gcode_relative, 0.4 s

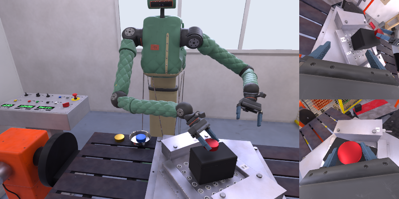R 832 327 235, 47 67 -58, 82 -57 0, 69. L 627 545 261, 79 -20 -57, -1 -95 32, 110. Camera 1592 156 793, -90 -15 -41, -16 99 -2

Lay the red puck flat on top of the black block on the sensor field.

T1 G91 G1 X-2.1 Y13.1 Z-6.7 A0.1 B-0.1 C0.2 S59.1
T2 G91 G1 X-0.2 Y-0.1 Z0.2
